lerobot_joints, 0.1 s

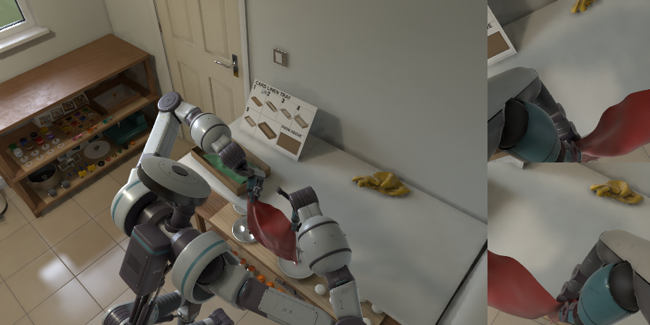R joints 140 79 -83 140 96 -85 64, 483 -248 1010, -30 16 -94, 95 3 -30, 0, tips 20 49 153, 30 65 156, 6 61 155. L joints 140 37 -82 137 89 -89 108, 476 -29 1011, -30 -19 -94, -95 -4 31, 0, tips 22 -44 155, 30 -62 155, 6 -62 155. Torso joints 308. Base. Camera -260 -816 2293, 47 53 -71, 71 -70 -6
{"right_j1.pos": 139.9, "right_j2.pos": 79.4, "right_j3.pos": -83.0, "right_j4.pos": 139.9, "right_j5.pos": 95.7, "right_j6.pos": -84.8, "right_j7.pos": 64.5, "right_grip.pos": 0, "right_thumb_x.pos": 19.9, "right_thumb_y.pos": 48.9, "right_thumb_z.pos": 153.5, "right_index_x.pos": 30.2, "right_index_y.pos": 64.8, "right_index_z.pos": 155.6, "right_middle_x.pos": 6.2, "right_middle_y.pos": 61.3, "right_middle_z.pos": 155.1, "left_j1.pos": 139.5, "left_j2.pos": 36.5, "left_j3.pos": -82.5, "left_j4.pos": 136.9, "left_j5.pos": 89.3, "left_j6.pos": -88.8, "left_j7.pos": 108.3, "left_grip.pos": 0, "left_thumb_x.pos": 21.8, "left_thumb_y.pos": -44.0, "left_thumb_z.pos": 154.9, "left_index_x.pos": 29.6, "left_index_y.pos": -62.4, "left_index_z.pos": 154.7, "left_middle_x.pos": 6.0, "left_middle_y.pos": -62.1, "left_middle_z.pos": 155.1, "t1.pos": 307.8, "forward.pos": 0.0, "left.pos": 0.0, "turn_left.pos": 0.0}

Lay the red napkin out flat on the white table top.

{"right_j1.pos": 139.9, "right_j2.pos": 79.4, "right_j3.pos": -83.0, "right_j4.pos": 139.9, "right_j5.pos": 95.7, "right_j6.pos": -84.8, "right_j7.pos": 64.5, "right_grip.pos": 0, "right_thumb_x.pos": 22.8, "right_thumb_y.pos": 67.9, "right_thumb_z.pos": 146.9, "right_index_x.pos": 29.0, "right_index_y.pos": 51.2, "right_index_z.pos": 150.4, "right_middle_x.pos": 6.6, "right_middle_y.pos": 55.0, "right_middle_z.pos": 151.8, "left_j1.pos": 139.6, "left_j2.pos": 36.5, "left_j3.pos": -82.5, "left_j4.pos": 136.9, "left_j5.pos": 89.3, "left_j6.pos": -88.8, "left_j7.pos": 108.3, "left_grip.pos": 0, "left_thumb_x.pos": 23.7, "left_thumb_y.pos": -68.6, "left_thumb_z.pos": 146.7, "left_index_x.pos": 29.0, "left_index_y.pos": -51.3, "left_index_z.pos": 149.4, "left_middle_x.pos": 6.6, "left_middle_y.pos": -54.9, "left_middle_z.pos": 151.3, "t1.pos": 307.8, "forward.pos": -0.1, "left.pos": 0.0, "turn_left.pos": 0.0}
